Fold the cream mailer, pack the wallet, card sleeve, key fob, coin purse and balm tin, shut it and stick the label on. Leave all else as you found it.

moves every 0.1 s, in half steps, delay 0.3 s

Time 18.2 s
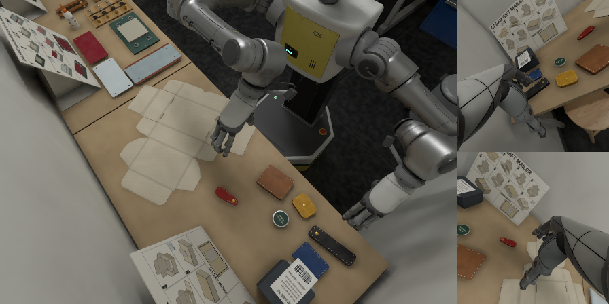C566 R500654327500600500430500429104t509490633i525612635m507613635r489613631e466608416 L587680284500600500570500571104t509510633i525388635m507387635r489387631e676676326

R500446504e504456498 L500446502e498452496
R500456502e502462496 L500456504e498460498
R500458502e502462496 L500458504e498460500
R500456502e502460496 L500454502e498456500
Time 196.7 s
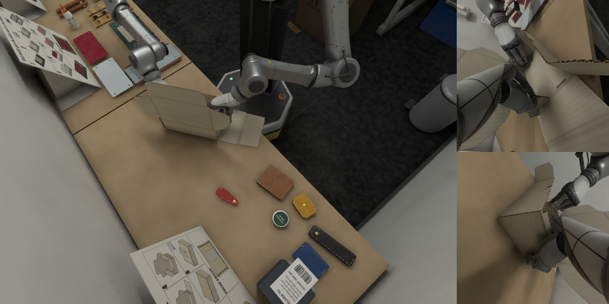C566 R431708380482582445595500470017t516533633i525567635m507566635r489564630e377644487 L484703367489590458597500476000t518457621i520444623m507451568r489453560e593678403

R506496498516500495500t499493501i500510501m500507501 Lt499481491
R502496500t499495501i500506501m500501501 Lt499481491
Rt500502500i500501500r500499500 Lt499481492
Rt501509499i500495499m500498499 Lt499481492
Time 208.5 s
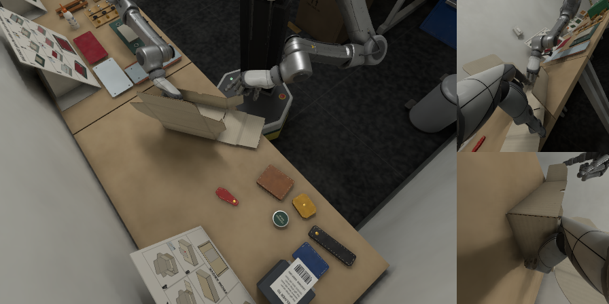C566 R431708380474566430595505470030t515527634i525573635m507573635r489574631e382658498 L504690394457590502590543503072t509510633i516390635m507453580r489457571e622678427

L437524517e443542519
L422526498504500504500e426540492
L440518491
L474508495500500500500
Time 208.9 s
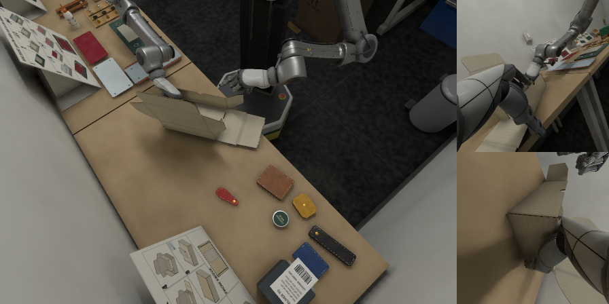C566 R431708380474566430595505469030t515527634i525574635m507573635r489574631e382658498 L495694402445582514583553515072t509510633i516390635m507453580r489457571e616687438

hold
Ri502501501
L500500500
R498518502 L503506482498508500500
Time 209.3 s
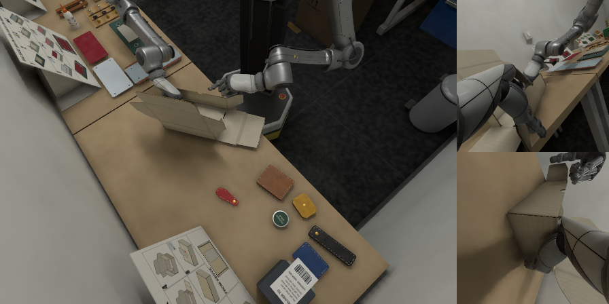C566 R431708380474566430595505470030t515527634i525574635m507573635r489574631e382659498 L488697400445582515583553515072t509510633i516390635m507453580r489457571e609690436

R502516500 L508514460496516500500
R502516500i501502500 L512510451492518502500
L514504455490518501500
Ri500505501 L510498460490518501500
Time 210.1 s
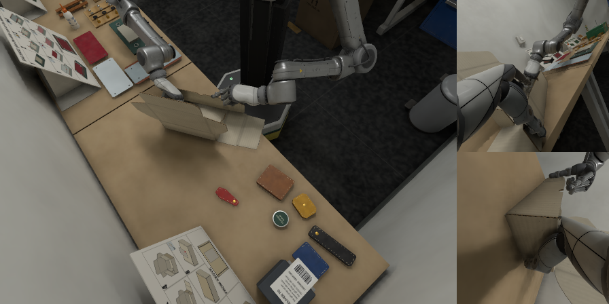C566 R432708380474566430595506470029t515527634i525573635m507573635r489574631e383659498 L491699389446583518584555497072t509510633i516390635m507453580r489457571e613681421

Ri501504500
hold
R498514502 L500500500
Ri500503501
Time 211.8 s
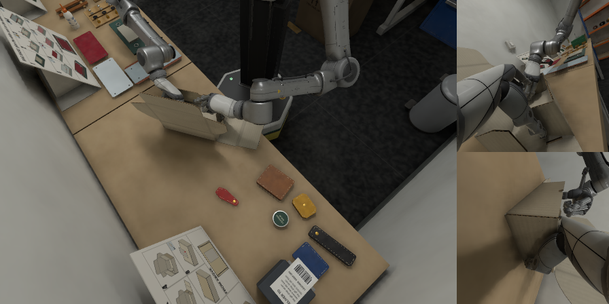C566 R432708380474566430595505470029t515528633i525575635m507573635r489574631e383659498 L471699384451582530581556480074t509511632i516390635m507453580r489457571e590679402

Rt500505499i500497500m500498500r500495500 L494502534t500496501
Rt500503499
Rr499496500
Rt500499500
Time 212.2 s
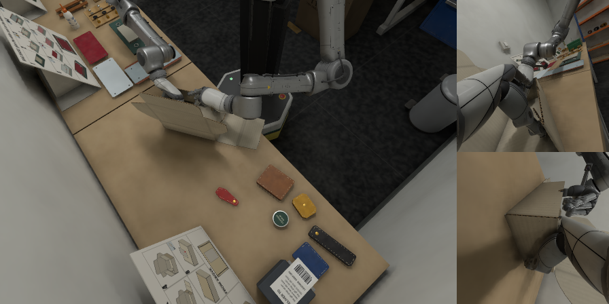C566 R432708380474566430595505470029t515528634i525575635m507573635r489573631e383659498 L466699393454582534581555478071t509509633i516390635m507453580r489457571e587680403

Rr500499500
L500498500
Rt500499501i500501500 L503498482498498500500
Rm500501500 L510496460496496502500
L525496447496494504500
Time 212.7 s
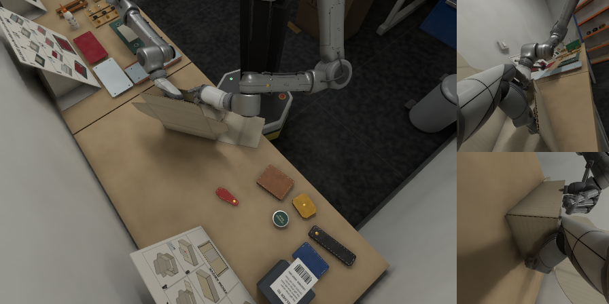C566 R432708380474566430595505470026t515529633i525572635m507571635r489568631e382659498 L466699394454582534581555478070t509507633i516390635m507453580r489457571e587680403

L539496446496492504500
L552494457494490504500t499502500
L558496471494490502500t499503500
L541500488
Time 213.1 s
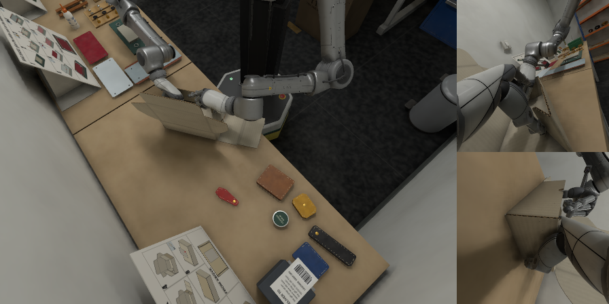C566 R432708380474566430595505470028t515528634i525573635m507572635r489568631e382659498 L469699386451582531581556479069t509506633i516390635m507453580r489457571e590679402

Rt500499500 L516500495t500501500
L500500500500500500500
hold
hold
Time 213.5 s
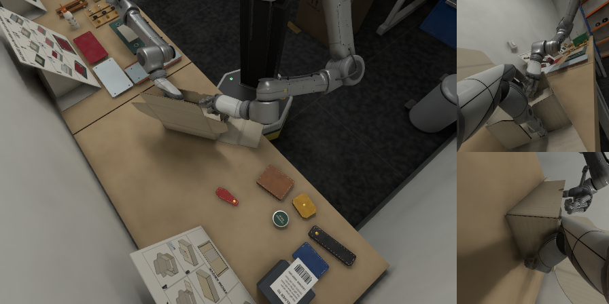C566 R432708380474566430595506470028t515528634i525573635m507572635r489568631e382659498 L479698380449582525581556482072t509510633i516390635m507453580r489457571e598678404

hold
L541492490t500498500i500501500
L581486478500498500500t501495501i500505501
L605490473496494496500t501492500i500507500
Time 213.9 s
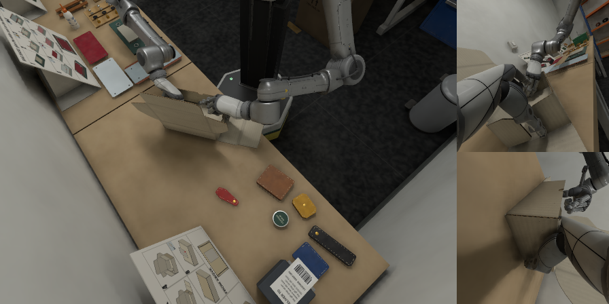C566 R432708380474566430595506470029t515527634i525573635m507572635r489568631e382659498 L478698380449582525581556482072t509510633i516390635m507453580r489457571e598678404

L605500477494488492500t501491500i500506499
L603510483491484488500t502490500i500505499
L599518485489482483500t502490498i500506499
L595528487487480481500t502490495i500508496
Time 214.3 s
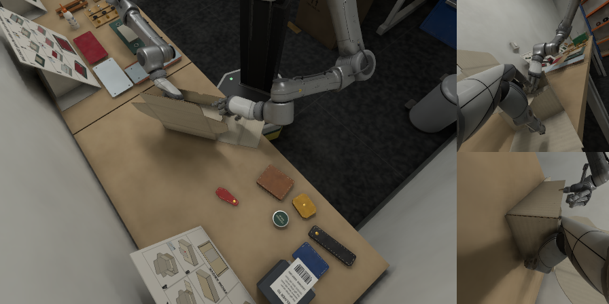C566 R432708380474566430595506470029t515527634i525573635m507572635r489568631e382659498 L492697377449583523582555483063t510504634i516397637m507453580r489457571e608674406

L589536486487480483500t502490492i500510493
L569540489489484485500t502491490i500509490
L543538490493488490500t501496495i500504495
L518524495t501498497i500504496
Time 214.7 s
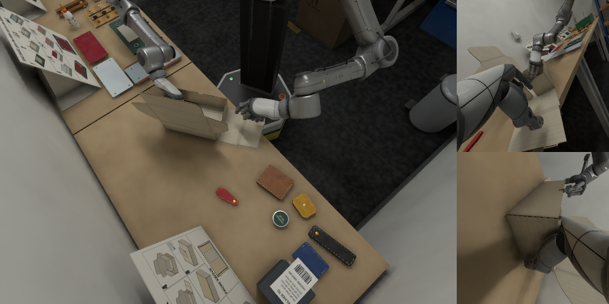C566 R432708380474566430595505470029t515527634i525573635m507572635r489568631e382659498 L515701372457590509590544491041t513488630i516409633m507453580r489457571e629667417

Lt500499499i500503498
Lt500498499
L498500502t499500503
Lt500496502i501506498m500500498r500500499
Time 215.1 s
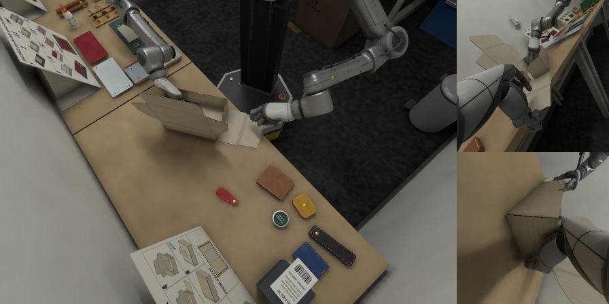C566 R432708380474566430595506470029t515527634i525573635m507572635r489568631e382659498 L523708370462592502592538496031t514482623i516416625m507453580r489457571e632666421

Lt500499499i500501500m500499500r500500501
L498498502t500498499i500503500r500500499
L496498502t500501499i500497501m500500501r500500501
Lt500501499i500498500
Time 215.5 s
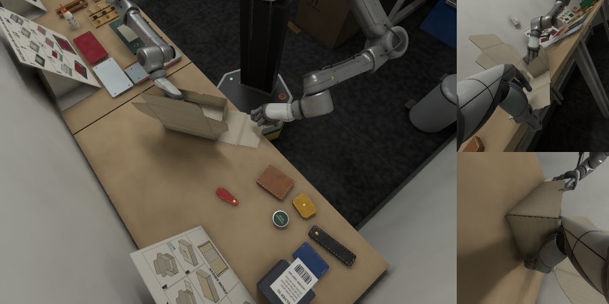C566 R432708380474566430595506470029t515527634i525573635m507572635r489568631e382659498 L523708370462592502592538496026t515480624i517421623m507453579r489457571e632666421

hold
hold
hold
R498516502 L498528508500496506500
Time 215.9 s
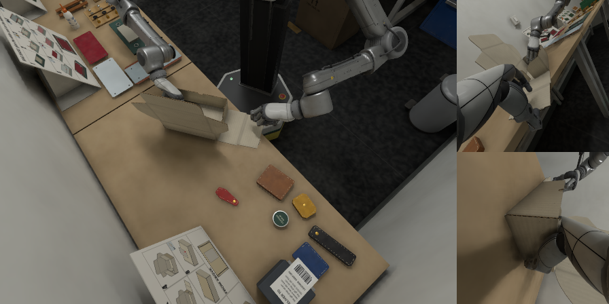C566 R432708380474566430595506470029t515527634i525573635m507572635r489568631e382659498 L523708370462592502592538496028t515480622i517419623m507453580r489457572e632667421

R498518502 L493552516499496514500
R498518502 L475544521501496518500
L459512518501498516500
L463482512499500510500
L478462507500500506500
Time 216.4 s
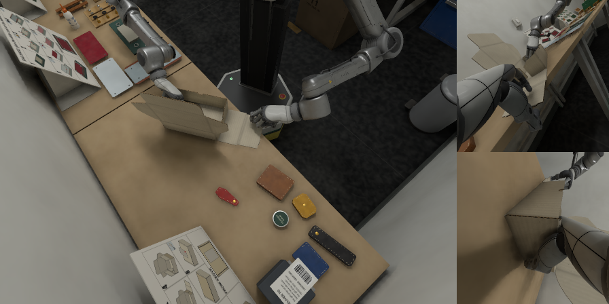C566 R432708380474567430595505470029t515527634i524572635m507572635r489568631e382659498 L521715373455589501589545498028t515480622i517419623m507453580r489457572e630672426

L486442501
L482430495
L468420492t500499500
L456422492
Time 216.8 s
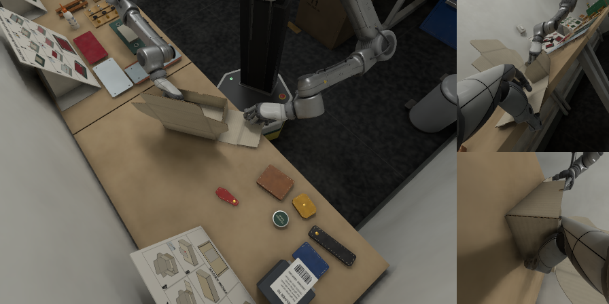C566 R432708380474567430595505470029t515527634i524572635m507572635r489568631e382659498 L515709374450587501587550498029t515481622i517419623m507453580r489457572e628673425

L454436494t500498500
L458454496
L462462500
L460462500
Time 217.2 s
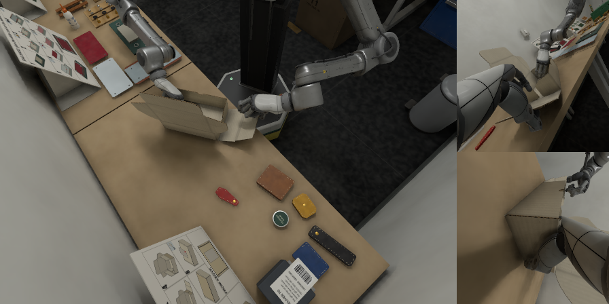C566 R432708380475567430595505470029t515527634i524572635m507572635r489568631e382659498 L508694372450587501587550498029t514481622i517419623m507453580r489457572e625670418

L444458499t501498500e451514470
L426456498e432518463
L414460500t501497500e422520460
L412468504e418520464
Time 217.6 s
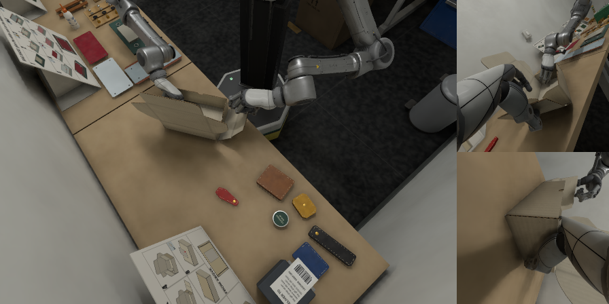C566 R432708380475567430595505470029t515527634i524572635m507572635r489568631e382659498 L499686372450587501587550498029t515481622i517419623m507453580r489457572e619672412

L411482514
L415494522
L421508524
L429522522
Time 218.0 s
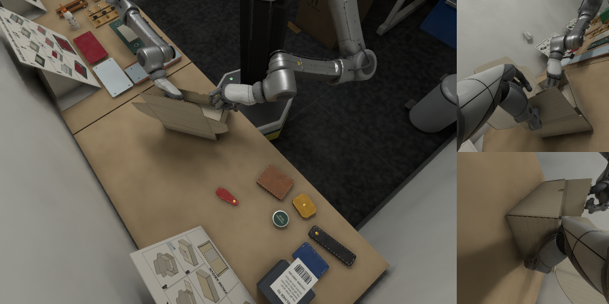C566 R432708380474567430595505470029t515527634i524572635m507572635r489568631e382659498 L484680372450587502587550498027t515479622i517419623m507453580r489457572e606675406

R498518500 L445536519
L461544514t500499500
L478550507
L488554503
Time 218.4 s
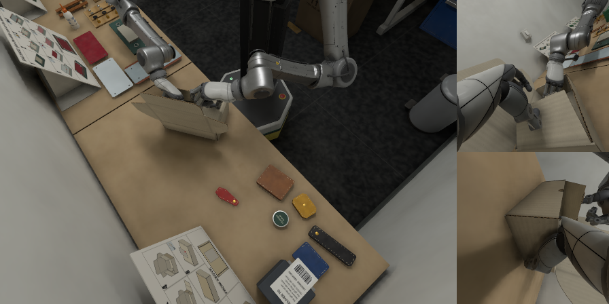C566 R432708380474567430595505470029t515527634i524572635m507572635r489568631e382659497 L467683376450587502587550498027t515479622i517419623m507453580r489457572e589681404

L500552500
L508550498e507512520
L508534498t500501500
Lt500503500
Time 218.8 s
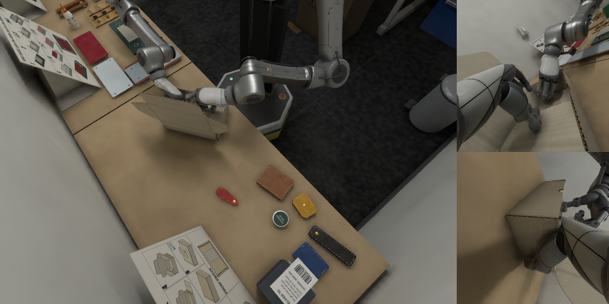C566 R432708380475567430595505470029t515527634i524572635m507572635r489568631e382659497 L464693377450587501587550498026t515478622i517419623m507453580r489457572e587684408

L502504500
Lt500504500
hold
Lt499504500
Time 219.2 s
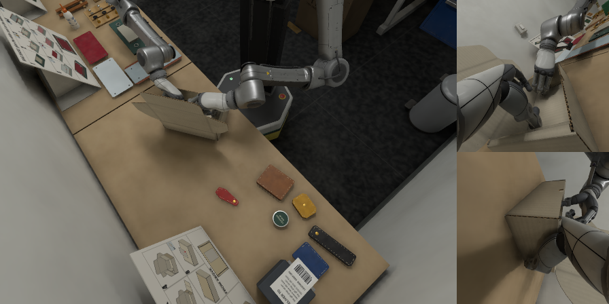C566 R432708380474567430595505470029t515527634i524572635m507572635r489568631e382659497 L465697377450587501587550498025t515477622i517419623m507453580r489457572e588685410

Lt499505500
L508486498500500502500
L522452495500502506500
L539424490502504508500
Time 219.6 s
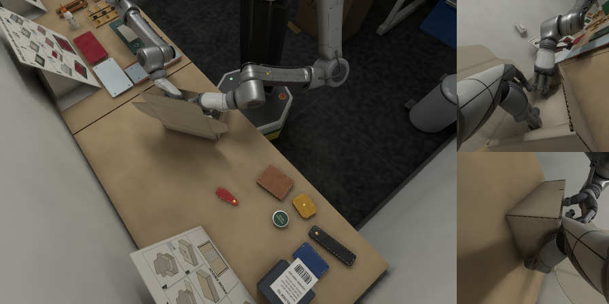C566 R432708380475567430595505470029t515527634i524572635m507572635r489568631e382659497 L465697377450587501587550498027t515479622i517419623m507453580r489457572e588685410

L553420485502504508500
L563428481502504508500
L573436480502504508500e567460485
L581450476502504508500t500499500e572460494
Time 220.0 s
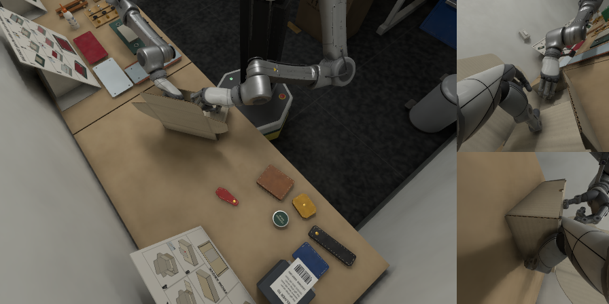C566 R432708380475567430595505470029t515527634i524572635m507572635r489568631e382659497 L471685376447585502584553497030t514482622i517419623m507453580r489457572e595680406

L585466474502504508500t501498500e576460502
L589482472502506508500e576462510
L592496471502506506500t500498500
L590510466502504506500
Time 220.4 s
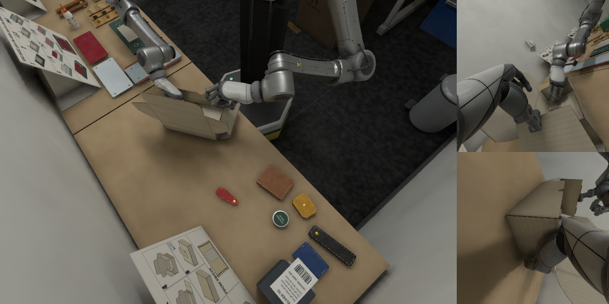C566 R432708380475567430595505470029t515527634i524572635m507572635r489568631e382659497 L487675371442581504581558495030t514482622i517419623m507453580r489457572e609672405

L586522464502504508500
L576528466502504508500
L559526473500504506500
L539518484
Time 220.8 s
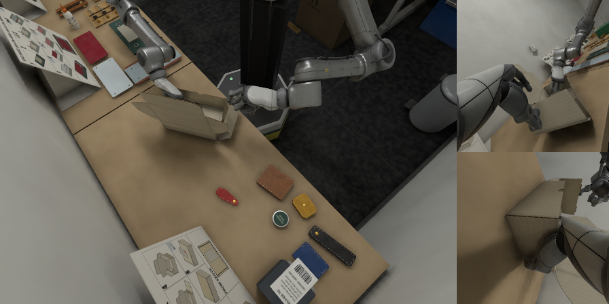C566 R432708380475567430595505470029t515527634i524572635m507572635r489568631e382659497 L503676366439579506578562493028t515480622i517419623m507453580r489457572e620668409

L518508493
hold
hold
hold
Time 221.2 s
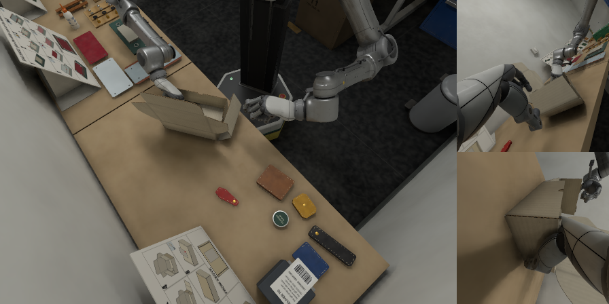C566 R432708380475567430595505470029t515527634i524572635m507572635r489568631e382659497 L514681361436576507576565492028t515480622i517419623m507453580r489457572e624669414

Lt500500501i500499501m500500501
Lt499504506i500493507m500500511r500501504
Lt497514511i502481512m499491531r499501522
Lt495524510i504475509m499462548r498475551
Lt496524504i507480503m500439540r498446553
Li504494500m501448519r500436530
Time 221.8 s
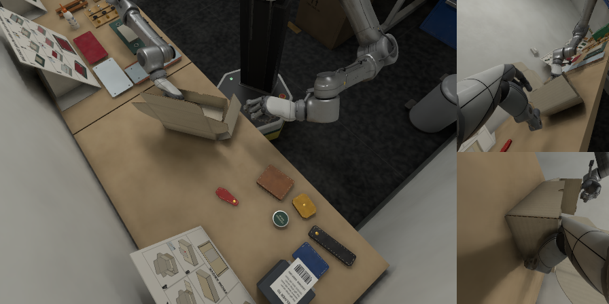C566 R432708380475567430595505470029t515527634i524572635m507572635r489568631e382659497 L514681361436576507576564492034t514483626i517413629m506454588r489458575e624669414

Li504497500r501457506
Lm501491499r501480498
hold
L498508500t501496500i500505500m500504500r500503500
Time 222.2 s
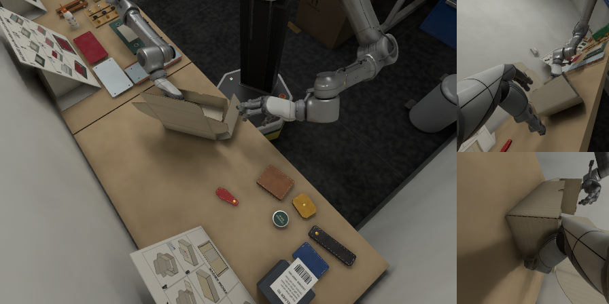C566 R432708380475567430595505470029t515527634i524572635m507572635r489568631e382659497 L514681361436576507576564492101t509509633i523390635m506393636r488399633e624669414

L494522498502500502500t501492500i500509500m500508500r500509500
L488532495502500504500t502490500i500510500m500511500r500511500
L484534497502500506500t502490500i500509500m500511500r500511500
L480532501500500506500t502490500i500510500m500511500r500510500
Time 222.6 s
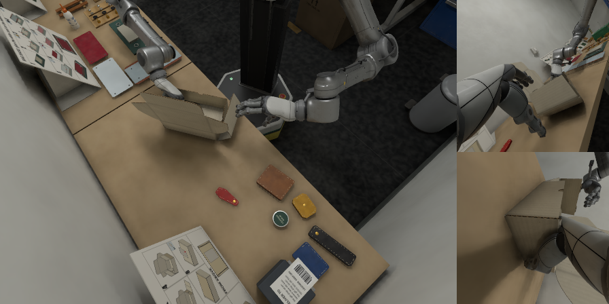C566 R432708380475567430595505470029t515527634i524572635m507572635r489568631e382659497 L514682361436576507576565492099t509507634i525392635m507391635r488391632e623670414

L476530505500500504500t502490500i500510500m500510500r500510500
L472524505500500504500t502490500i500506500m500510500r500510500
L468520506500500504500t501495500i500506500m500505500r500505500
L465520510t501496500i500505500m500504500r500503500
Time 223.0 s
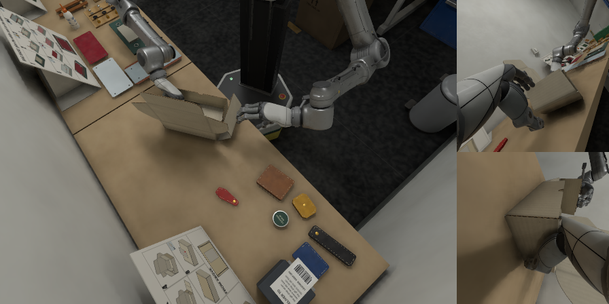C566 R432708380475567430595505470029t515527634i524572635m507572635r489568631e382659497 L510689360433573508573568492071t511493633i525406635m507406635r488405631e618675416

L465518512t500494500i500504500m500501500
L469514510t500500501i500501500
L476510509t500498500i500502500m500501500
L482506505t500501500i500500501
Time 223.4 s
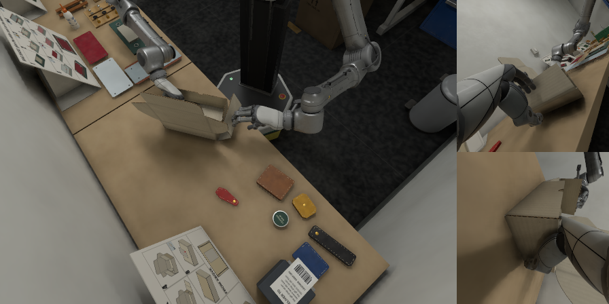C566 R432708380475567430595505470029t515527634i524572635m507572635r489568631e382659497 L504693362431572508572569492056t513485633i525414635m507413635r488413631e613678416

hold
hold
L500500502i500501499
hold
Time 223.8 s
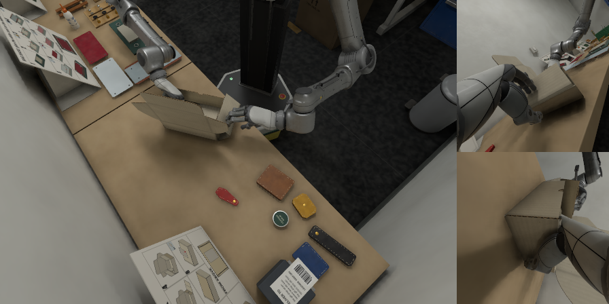C566 R432708380475567430595505470029t515527634i524572635m507572635r489568631e382659497 L499695363431572508572569492053t513484634i525414636m507414635r488413631e611680416

L490502503
L468504506
L450500507498502500500
L447492509492506498500
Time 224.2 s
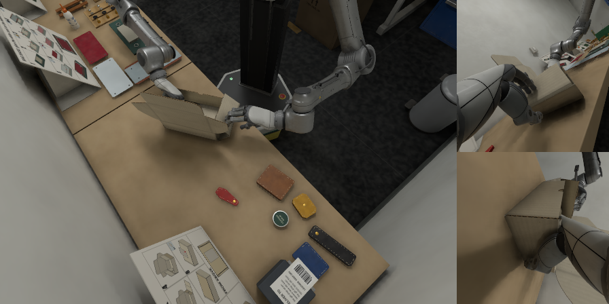C566 R432708380475567430595505470029t515527634i524572635m507572635r489568631e382659497 L499695363431572508572569492053t513484634i525415635m507414635r488413631e611680416

L451488514485504489500
L453488518479496481500
L457488518477490477500
L465492516479490479500
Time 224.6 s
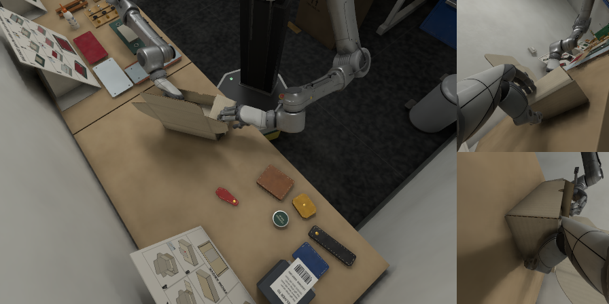C566 R432708380475567430595505470029t515527634i524572635m507572635r489568631e382659497 L491695364431572508572569489053t513484634i525415635m507414635r488413631e606681413

L473496511481492479500
L475500511483492479500t500499500i500500501
L478502509483494477500
L482508507483494473500
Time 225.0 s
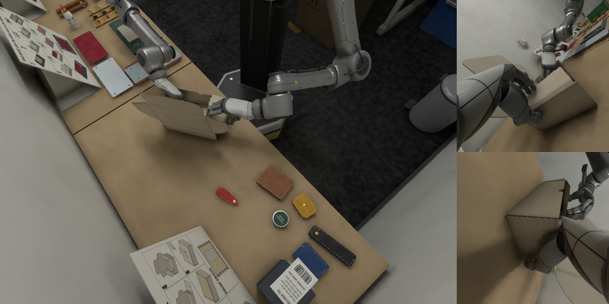C566 R432708380475567430595505470029t515527634i524572635m507572635r489568631e382659497 L482693367444583493583554483054t513485634i525415635m507414635r488413631e603679408

L488512505481496471500t500498500
L488514505482496469500
L490516505482496469500
L490516505481496471500
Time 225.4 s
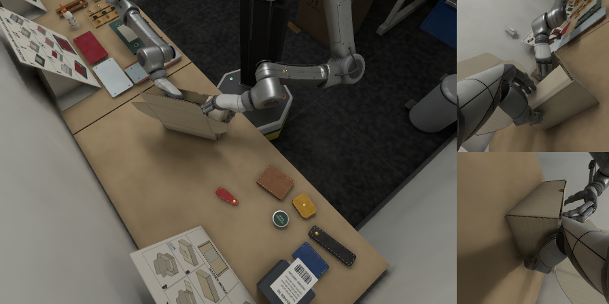C566 R432708380475567430595505470029t515527634i524572635m507572635r489568631e382659497 L479695368460590481591536482054t513485634i525414636m507414635r488413631e596680406

L492520506481498473500i500500499
L494520504481500473500
L496516504485500479500
L498508502491500488500
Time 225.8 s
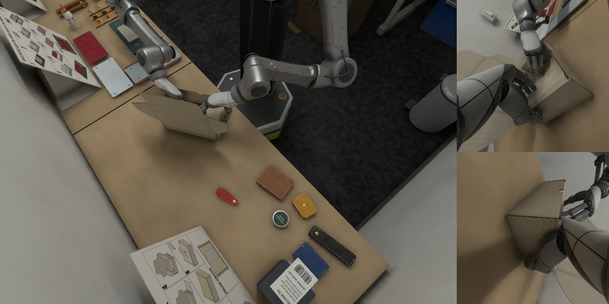C566 R432708380475567430595505470029t515527634i524572635m507572635r489568631e382659497 L478698368480593468597514481054t513484634i525414636m507414635r488413631e589680403

hold
hold
L502510498502502500500t500499500m500501500r500502500
L506520494504504500500i500499500m500505500r500505500
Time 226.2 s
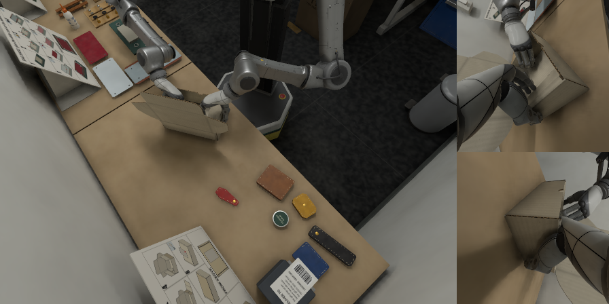C566 R432708380475567430595505470029t515527634i524572635m507572635r489568631e382659497 L478700368491591460598501481054t513485634i525414635m507414635r488413631e586679402

L508526492504504500500r500505500
L510524493502504498500m500505500r500505500
L510524493502506498500t500493500i500504501m500501500
L508524494504506498500t500492499i500504500
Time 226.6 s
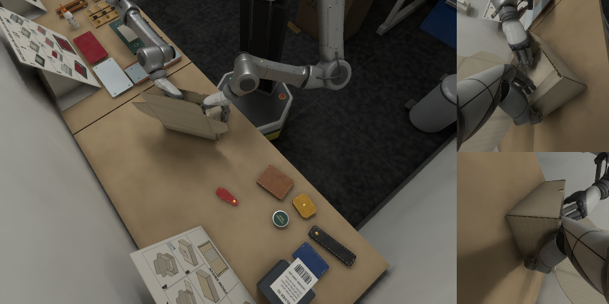C566 R432708380475567430595505470029t515527634i524572635m507572635r489568631e382659497 L478703368491592462598501479053t513484634i525413635m507417635r488417631e587679402

L506516496t500494500i500504500
Lt500495500i500505500m500503500r500503500
Lt500495500i500505500m500504500
Lt500493498i500507499m500505499r500504500
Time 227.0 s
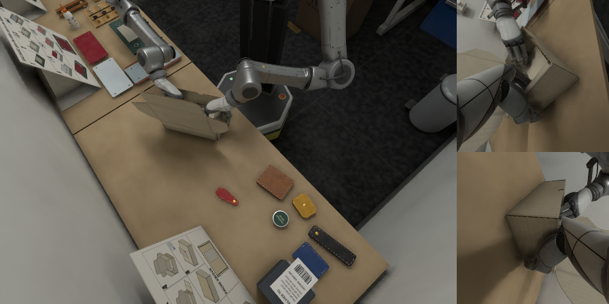C566 R432708380475567430595505470029t515527634i524572635m507572635r489568631e382659497 L480708367491593464597500475044t514478634i525416635m507419635r488420631e589678401

Lt500492498i500507499m500506499r500504500
Lt500492498i499507499
Lt500491499r500502500
Lt500490498i500505499m500503500r500502500
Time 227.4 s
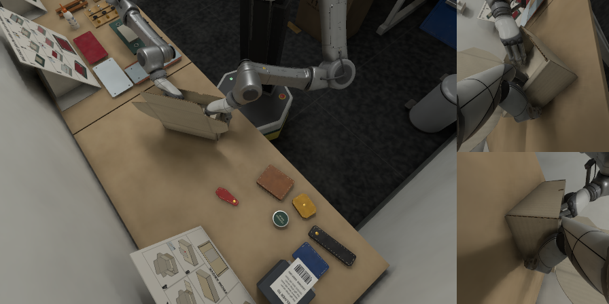C566 R432708380475567430595505470029t515527634i524572635m507572635r489568631e382659497 L480708367491593464597500475035t515473633i525421635m507423635r488424631e589678401

Lt500489498i500506499m500504500r500502500
Lt500489497r500503500
Lt500485496i500505499m500504499
L500500500t500484496i500504499
